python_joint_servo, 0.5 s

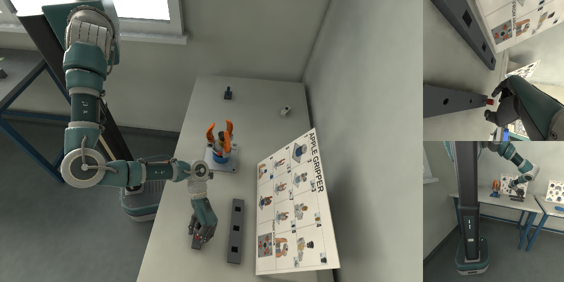R joints -24 60 -6 95 2 -84 59, 261 -601 849, -54 -46 -71, 64 -76 0, 20, tips 15 23 124, 15 71 125, 6 44 74, -10 40 66, -22 39 59. Torso joints 815. Base. Camera 268 -827 1653, 12 60 -79, 98 -21 -1
arm.servo_j([-0.417, 1.050, -0.105, 1.659, 0.028, -1.466, 1.032])
arm.gripper.move(0.020)
arm.move_thumb(0.015, 0.023, 0.124)
arm.move_index(0.015, 0.071, 0.125)
arm.move_middle(0.006, 0.044, 0.074)
arm.move_ring(-0.010, 0.040, 0.066)
arm.move_little(-0.022, 0.039, 0.059)
torso.move(0.815)
base.move(0.000, 0.000, 0.000)

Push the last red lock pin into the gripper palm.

arm.gripper.move(0.008)
arm.move_thumb(0.015, 0.031, 0.124)
arm.move_index(0.015, 0.063, 0.125)
arm.move_little(-0.021, 0.039, 0.059)
